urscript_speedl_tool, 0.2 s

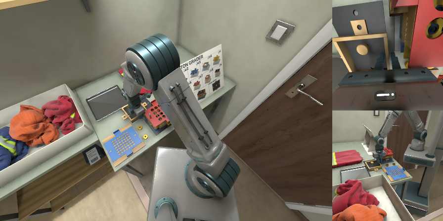R -171 680 397, 0 100 0, 64 0 -77, 19. Base. Head 6 57. Camera 703, 0 84 54, 100 0 0

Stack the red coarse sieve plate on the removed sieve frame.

speedl(in_tool([0.000, 0.004, -0.099, 0.00, 0.00, 0.00]), a=5)
rq_move(211)
set_base([0.000, 0.000, 0.00])
set_head([0.00, 0.00])
